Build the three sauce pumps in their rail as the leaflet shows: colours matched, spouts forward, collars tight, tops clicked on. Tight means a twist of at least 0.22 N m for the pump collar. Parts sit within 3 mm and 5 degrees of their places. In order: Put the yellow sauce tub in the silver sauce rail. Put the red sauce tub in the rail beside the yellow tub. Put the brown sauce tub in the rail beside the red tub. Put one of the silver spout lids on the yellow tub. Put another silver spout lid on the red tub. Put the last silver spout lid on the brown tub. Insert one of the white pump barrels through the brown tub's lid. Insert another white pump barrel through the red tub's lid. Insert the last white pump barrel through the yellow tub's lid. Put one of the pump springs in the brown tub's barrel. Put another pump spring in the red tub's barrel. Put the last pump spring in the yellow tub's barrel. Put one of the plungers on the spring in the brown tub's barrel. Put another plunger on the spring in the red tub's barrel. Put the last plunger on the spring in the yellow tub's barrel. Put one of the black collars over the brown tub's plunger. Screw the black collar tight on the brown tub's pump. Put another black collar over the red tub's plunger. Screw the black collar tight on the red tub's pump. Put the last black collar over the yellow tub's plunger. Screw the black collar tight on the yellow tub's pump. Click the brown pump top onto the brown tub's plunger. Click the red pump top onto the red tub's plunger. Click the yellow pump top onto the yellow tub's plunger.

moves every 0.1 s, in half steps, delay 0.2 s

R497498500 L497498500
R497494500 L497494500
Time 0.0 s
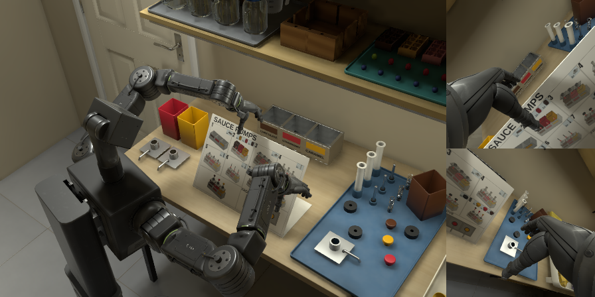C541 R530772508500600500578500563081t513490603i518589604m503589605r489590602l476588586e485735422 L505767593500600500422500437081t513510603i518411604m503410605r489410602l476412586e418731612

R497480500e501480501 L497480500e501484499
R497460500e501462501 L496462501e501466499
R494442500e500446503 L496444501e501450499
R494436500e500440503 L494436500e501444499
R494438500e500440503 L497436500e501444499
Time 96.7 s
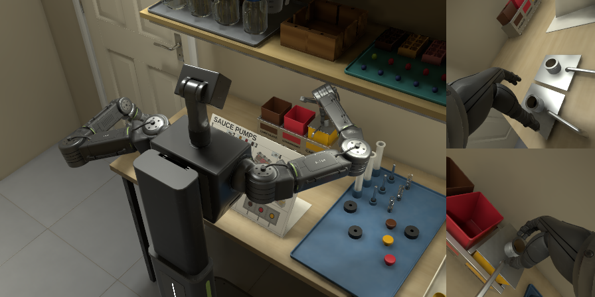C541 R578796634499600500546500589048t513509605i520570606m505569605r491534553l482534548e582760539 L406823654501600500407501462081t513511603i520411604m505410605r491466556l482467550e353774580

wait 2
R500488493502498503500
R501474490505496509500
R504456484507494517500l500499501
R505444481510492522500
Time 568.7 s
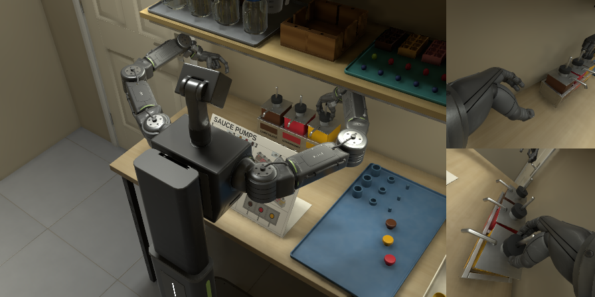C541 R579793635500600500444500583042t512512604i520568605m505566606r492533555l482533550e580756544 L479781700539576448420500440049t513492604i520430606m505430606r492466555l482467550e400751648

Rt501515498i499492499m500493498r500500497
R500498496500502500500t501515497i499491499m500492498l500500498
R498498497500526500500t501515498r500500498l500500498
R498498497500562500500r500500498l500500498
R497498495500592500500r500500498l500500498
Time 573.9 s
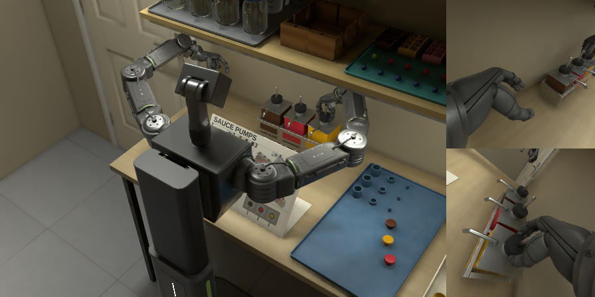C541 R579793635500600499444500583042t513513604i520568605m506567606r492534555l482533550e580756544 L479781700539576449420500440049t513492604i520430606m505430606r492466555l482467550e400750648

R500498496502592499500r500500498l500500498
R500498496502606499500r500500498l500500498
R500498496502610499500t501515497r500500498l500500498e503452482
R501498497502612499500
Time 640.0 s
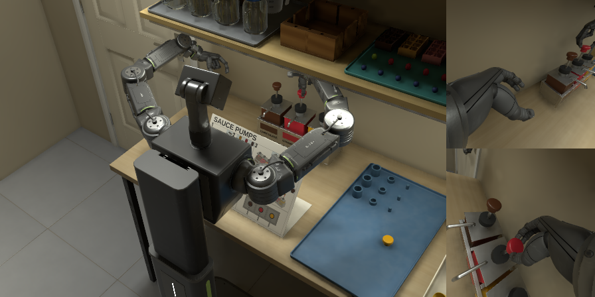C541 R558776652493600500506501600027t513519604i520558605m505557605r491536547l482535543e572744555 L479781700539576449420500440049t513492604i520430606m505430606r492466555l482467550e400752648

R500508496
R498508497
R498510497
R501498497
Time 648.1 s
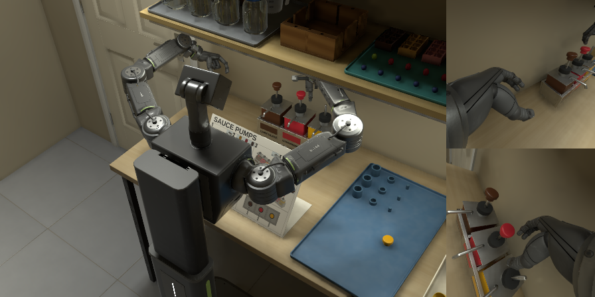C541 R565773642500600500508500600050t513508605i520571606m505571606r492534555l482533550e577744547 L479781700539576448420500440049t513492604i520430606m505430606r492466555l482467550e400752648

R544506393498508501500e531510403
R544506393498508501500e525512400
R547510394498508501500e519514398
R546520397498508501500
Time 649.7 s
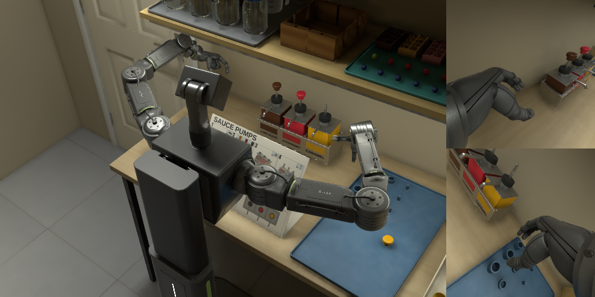C541 R596794577500600500531500595050t513508605i520571606m505571606r492534555l482533550e581756482 L479781700539576448420500440049t513492604i520430606m505430606r492466555l482467550e400752648

R537546404500512500500
R530542401500512500500
R525536397500512500500
R524534395500512500500e448502435
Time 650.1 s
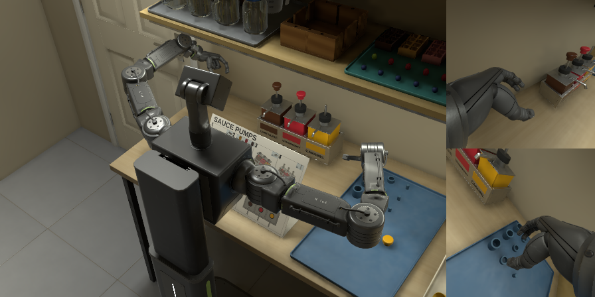C541 R603803561500600500538500593050t513508605i520571606m505571606r492534555l482533550e575758469 L479781700539577449420500440049t513492604i520430606m505430606r492466555l482467550e400752648

R524532395499512498500e445504442 Le504504502
R526532394499514498500e445504446
R527532396500514500500e447502452
R527534396498514501500e450502458 Le501502502
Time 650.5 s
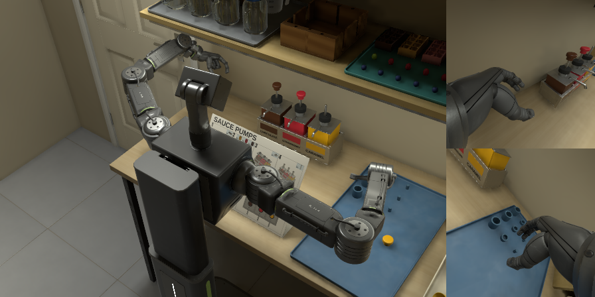C541 R607809544500600500544500590050t513508605i520571606m505571606r492534555l482533550e565758458 L479781700539577449420500440049t513492604i520430606m505430606r492466555l482467550e400752649

R524536398498512501500
R523538401500512500500
R520544412500510500500
R515552435
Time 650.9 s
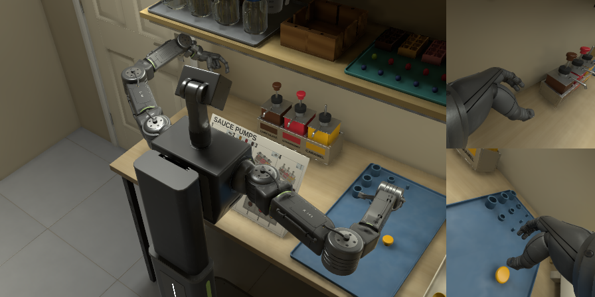C541 R612814527499600500551500586050t513508605i520571606m505571606r492534555l482533550e556758450 L479781700539577449420500440049t513492604i520430606m505430606r492466555l482467550e400752649

R508558463499504498500
R503554485
R498542497
hold
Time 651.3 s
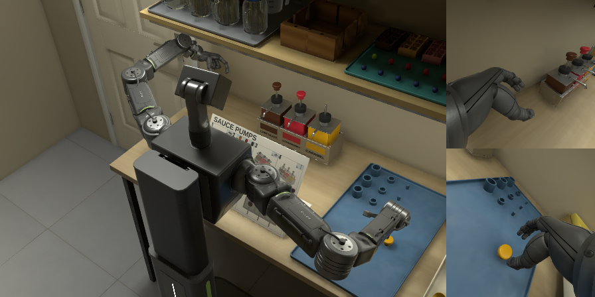C541 R615824517500600500554500584050t513508605i520571606m505571606r492534555l482533550e552758447 L479781700539577449420500440049t513492604i520430606m505430606r492466555l482467550e400753649

hold
hold
hold
R499500498
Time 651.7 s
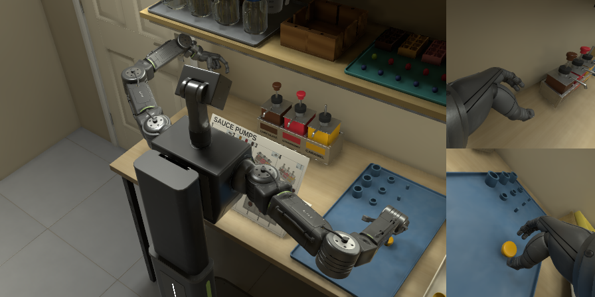C541 R614828517500600500555500584050t513508605i520571606m505571606r492534555l482533550e553758447 L479781700539577449420500440049t513492604i520430606m505430606r492466555l482467550e400753649

hold
R499508498
R500516500
R500526500
R500532500
R499532498
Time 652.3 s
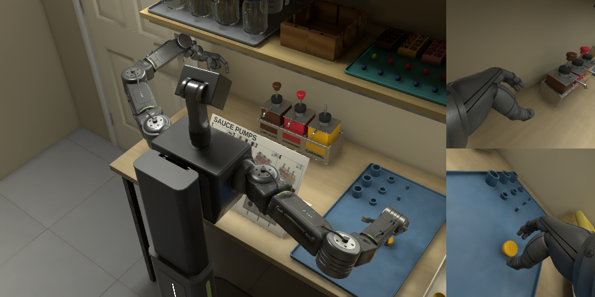C541 R614829517500600500555500584050t513508605i520571606m505571606r492534555l482533550e554758448 L479781700539577449420500440049t513492604i520430606m505430606r492466555l482467550e400753649

R499526498e509508507
R499516498 Le503494501
hold
R497502499
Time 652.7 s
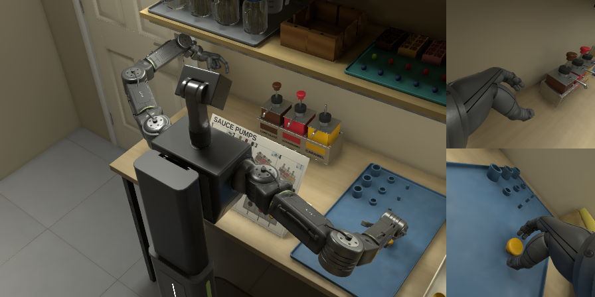C541 R615834517500600500555500584050t513508605i520571606m505571606r492534555l482533550e556759449 L479781700539577449420500440049t513492604i520430606m505430606r492466555l482467550e400753649

hold
hold
hold
hold
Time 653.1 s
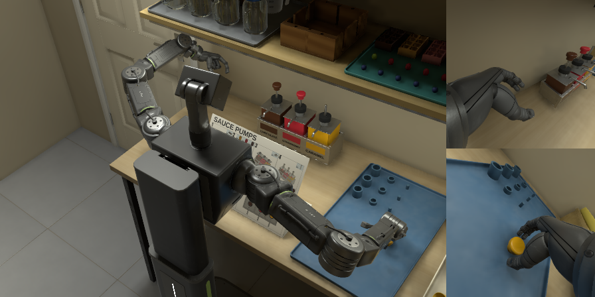C541 R615835517500600500555500584050t513508605i520571606m505571606r492534555l482533550e556759449 L479781700539577449420500440049t513492604i520430606m505430606r492466555l482467550e400752649

hold
R498498501
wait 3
Rt500501500i500499500m500498500
Rt500505500i500496500m500495500
Rm500495500
Rt500504500i500496500m500495500
Rt500504500i500495500m500494500
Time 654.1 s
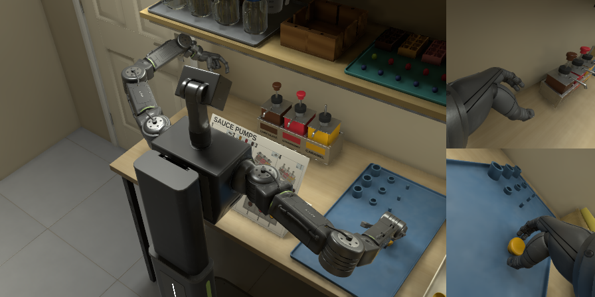C541 R614835517500600500555500584045t513510605i520569606m505568606r492534555l482533550e556759449 L479781700539577449420500440049t513492604i520430606m505430606r492466555l482467550e400752649

Rt500504500i500495500m500494500
Rt500504500i500494500m500494500
Rt500504500i500494500m500494500
Rt500500499i500494500m500499500
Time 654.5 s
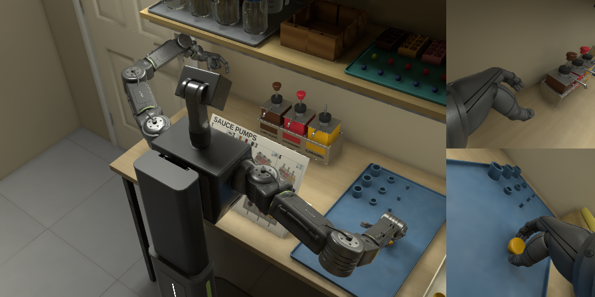C541 R614835517500600500555500584034t513515605i520563606m505561606r492534555l482533550e556759449 L479781700539577449420500440049t513492604i520430606m505430606r492466555l482467550e400752649

Ri500493499m500500499
Rt500507499i499497499m500496498
Rt501515498i499496499m500493498r500500498l500500498
hold
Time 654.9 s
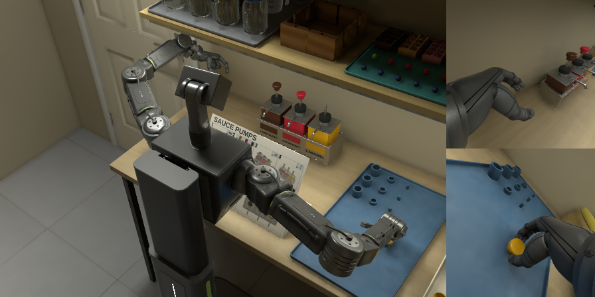C541 R614835517500600500555500584032t513514604i521557606m505559605r492534555l482533550e556759449 L479781700539577449420500440049t513492604i520430606m505430606r492466555l482467550e400752649

Ri499494499r500500497l501500498
Rt501514497i499493498m500493498l501501498
R497492499m499492497r500500498
R497474499r500500498l500500498
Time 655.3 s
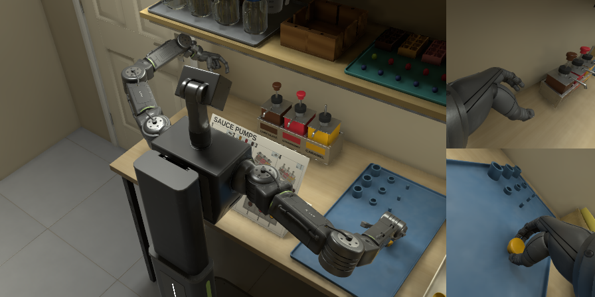C541 R614835517500600500555500584030t513516604i520558606m506558605r492534553l482533548e556759449 L479781700539577449420500440049t513492604i520430606m505430606r492466555l482467550e400752649

R496450505r500500498l500500498
R492426518500496500500
R488416539500492500500t501515497r500500498l500500498
R485422565500488500500t501517496i499492498r500500498
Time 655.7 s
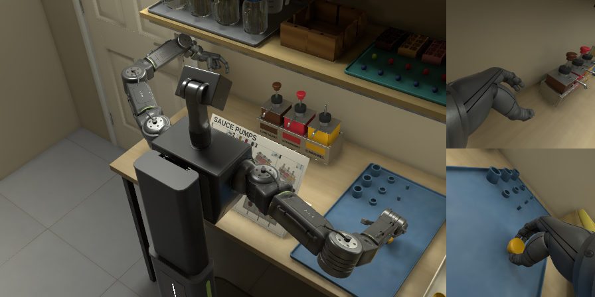C541 R614830518500600500555500584029t513516604i520558605m505558605r492534551l482534545e555759448 L479781700539577449420500440049t513492604i520430606m505430606r492466555l482467550e400752649

R481434586500486500500t501518496m500491497r500501498l500501498
R478444596501486502500t501519496i499491498
R475446600501484502500
R474446599500484500500r500501499
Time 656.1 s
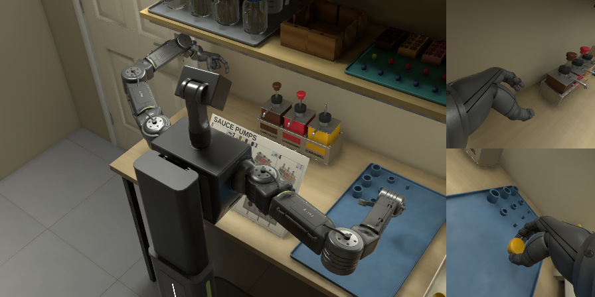C541 R612818529500600500549500587029t513517604i520558605m505558605r492534548l482534543e556758450 L479781700539577449420500440049t513492604i520430606m505430606r492466555l482467550e400752649

R473444600500484500500
R475444600502484499500
R475444600502484499500
R478442601502486499500
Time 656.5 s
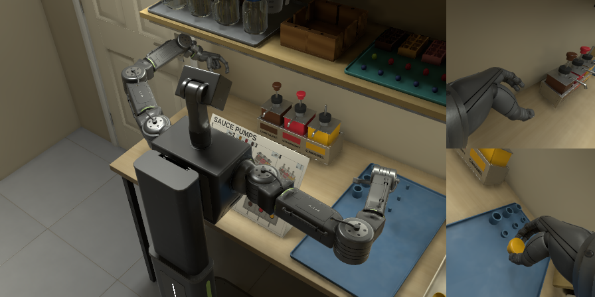C541 R608809546500600499541501591028t513517605i520558605m505558605r492535547l482535543e565758457 L479781700539577449420500440049t513492604i520430606m505430606r492466555l482467550e400752649

R478442601500486500500
R478444601501484502500
R475448600501484502500
R473450600502484499500
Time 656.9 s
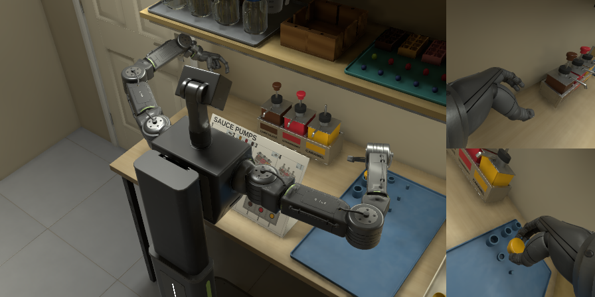C541 R604799563500600499533501595028t513517605i520558605m505558605r492535547l482535543e574757468 L479781700539577449420500440049t513492604i520430606m505430606r492466555l482467550e400752649

R468452600502486499500e536482590
R462454601502488499500e534476594
R460456602502488499500
R456458600502490499500
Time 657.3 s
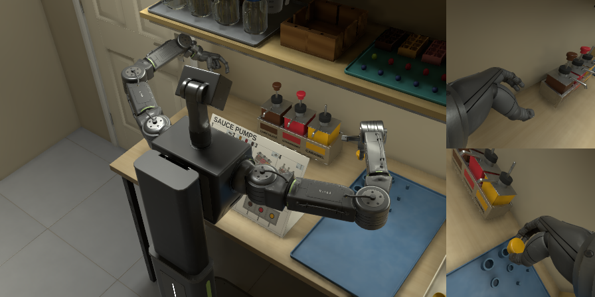C541 R600791580499600500524501597028t513517605i520558605m505558605r492535547l482535543e582756482 L479781700539577449420500440049t513492604i520430606m505430606r492466555l482467550e400752649

R455458598502488499500
R455458598502490499500t500518496r499501499
R458458599500488500500
R458458599500490500500e500474607
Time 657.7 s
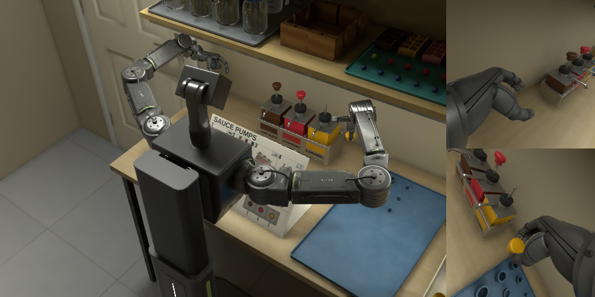C541 R593784598500600500517500598028t513517605i520558605m505558605r492535547l482535543e586752498 L479781700539577449420500440049t513492604i520430606m505430606r492466555l482467550e400752648

R458460599502490499500e493472606
R456460600502490499500e487472605
R460464598502490499500e482478603
R463476591502492499500e478484596
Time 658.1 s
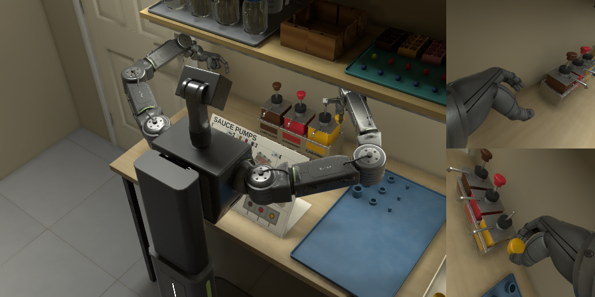C541 R586778615500600499511501599028t512517605i520558605m505558605r491536547l482535543e587748516 L479781700539577449420500440049t513492604i520430606m505430606r492466555l482467550e400752648

R470488580502494499500e477492583
R477496564e478496566
R486498543
R493500523
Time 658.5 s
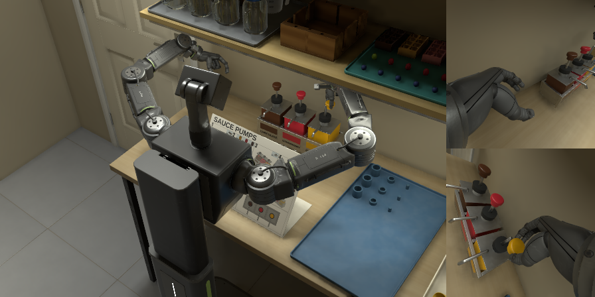C541 R580774630500600499507501600028t512517605i520558605m505558605r491536547l482535543e583744532 L479781700539577449420500440049t513492604i520430606m505430606r492466555l482467550e400752648

hold
hold
hold
hold
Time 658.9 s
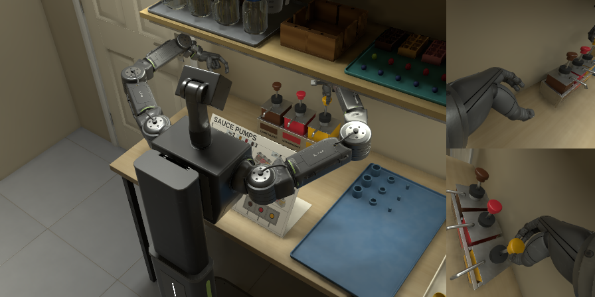C541 R578774635500600499506501600028t512517605i520558605m505558605r491536547l482535543e581744538 L479781700539577449420500440049t513492604i520430606m505430606r492466555l482467550e400752648

hold
R501500495
hold
R501498495
R501498495
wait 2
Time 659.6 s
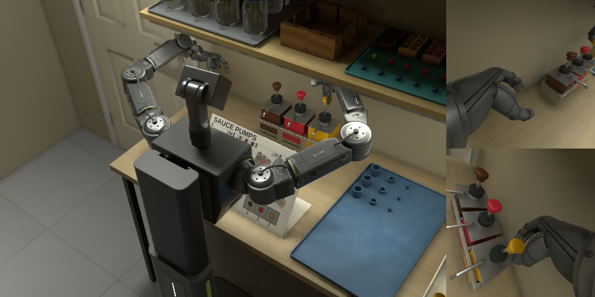C541 R579774635500600500506500600028t512517605i520558605m505558605r491536547l482535543e581744538 L479781700539576449420500440049t513492604i520430606m505430606r492466555l482467550e400752648

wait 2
R497500499
R496502500502498499500
R494502501
R495502499502500499500
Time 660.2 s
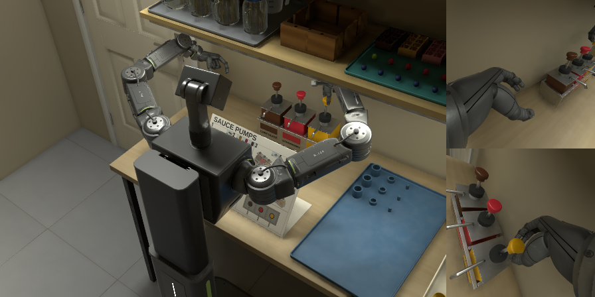C541 R579774635500600500506500600028t512517605i520558605m505558605r491536547l482535543e581744538 L479781700539577449420500440049t513492604i520430606m505430606r492466555l482467550e400752648

R496502498
hold
hold
hold
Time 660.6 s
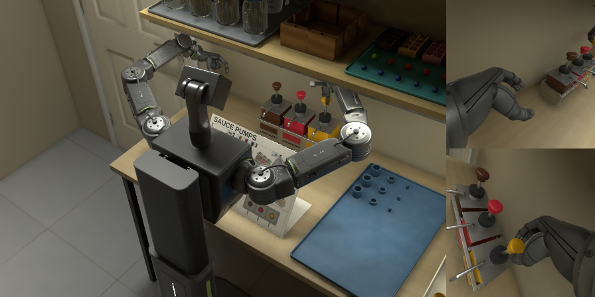C541 R578774635501600500506500600028t512517605i520558605m505558605r491536547l482535543e581744538 L479781700539576449420500440049t513492604i520430606m505430606r492466555l482467550e400752648

hold
R500500496
R500500496501500497500
R500502496
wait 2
R500502496
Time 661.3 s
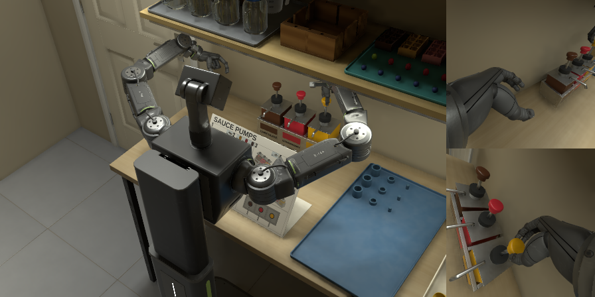C541 R578775635502600501506499600028t512517605i520558605m505558605r491536547l482535543e581744538 L479781700539576449420500440049t513492604i520430606m505430606r492466555l482467550e400752648

hold
R498504497t502518495m501490496
R499504498
R501506497
R501508497
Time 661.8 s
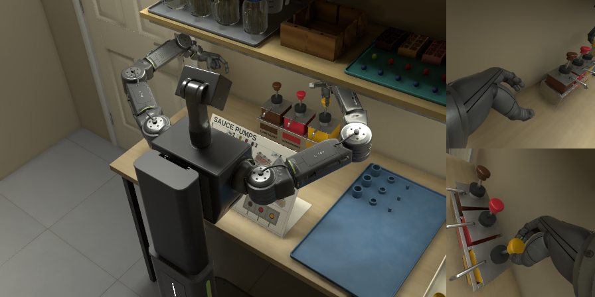C541 R578775635502600501506499600028t512517604i520558605m505558605r491536547l482535543e582745538 L479781700539576449420500440049t513492604i520430606m505430606r492466555l482467550e400752648

R501508497
R499508498
R498508497
R498508497
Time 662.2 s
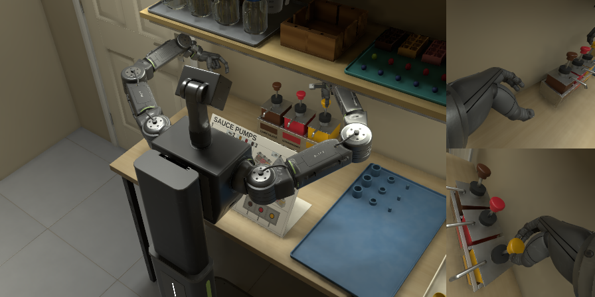C541 R578777635502600501506499600028t513517604i520558605m506557605r491536547l482535543e582745538 L479781700539576449420500440049t513492604i520430606m505430606r492466555l482467550e400752648

R500508496
R501498497
R501498497
hold
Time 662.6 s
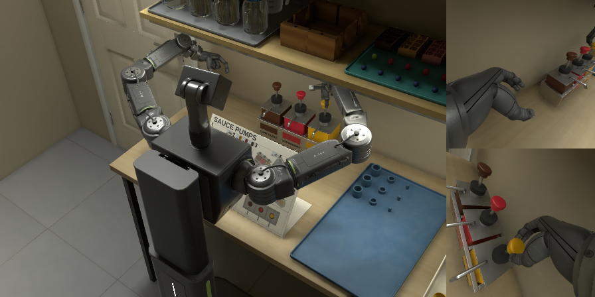C541 R578778635502600501506499600028t513517604i520557605m506557605r491536547l482535543e582746538 L479781700539577449420500440049t513492604i520430606m505430606r492466555l482467550e400752648

hold
hold
hold
hold
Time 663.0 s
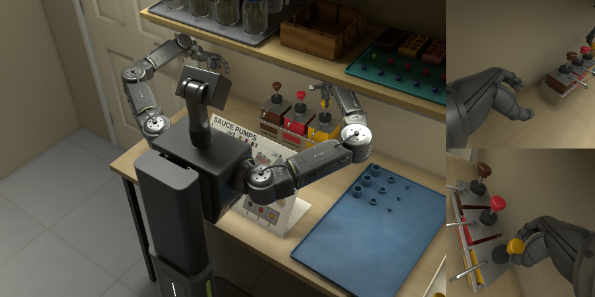C541 R578778635502600500506499600028t513517604i520557605m506557605r491536547l482535543e582746538 L479781700539576448420500440049t513492604i520430606m505430606r492466555l482467550e400752648

R500496496
R501492495
R502488496
R502486496
R502488496
R501490497
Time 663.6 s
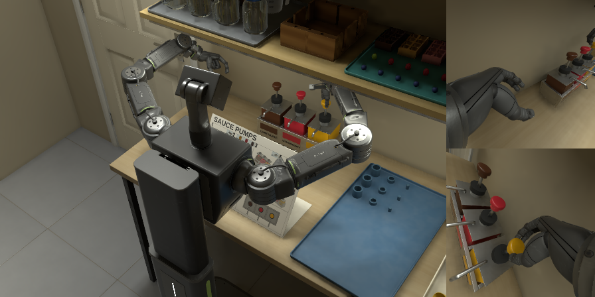C541 R578777635502600500506499600028t513517604i520557605m506557605r491536547l482535543e582746538 L479781700539576448420500440049t513492604i520430606m505430606r492466555l482467550e400752648

hold
hold
R500496496
hold
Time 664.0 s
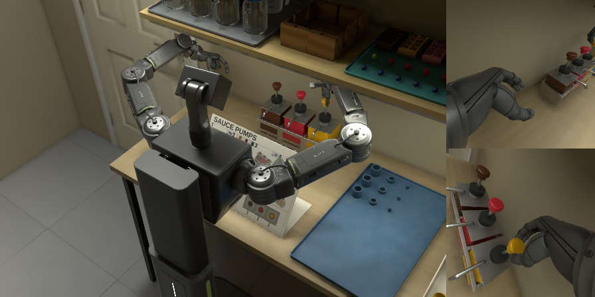C541 R578775635502600501506499600028t513517604i520557605m506557605r491536547l482535543e582745538 L479781700539576449420500440049t513492604i520430606m505430606r492466555l482467550e400752648

hold
hold
R501496497t502519496m499491497
hold
R499496498
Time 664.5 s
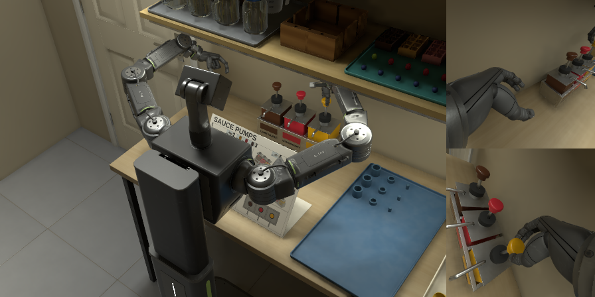C541 R578775635502600501506499600028t513517604i520557605m506557605r491536547l482535543e582745538 L479781700539576449420500440049t513492604i520430606m505430606r492466555l482467550e400752648

R498496497
hold
R500496496
R501496497
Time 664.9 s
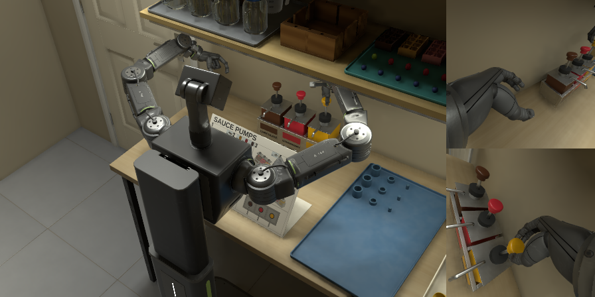C541 R578775635502600501506499600028t513517604i520558605m505557605r491536547l482535543e581745538 L479781700539576449420500440049t513492604i520430606m505430606r492466555l482467550e400752648

R501496497
hold
R500498496
hold
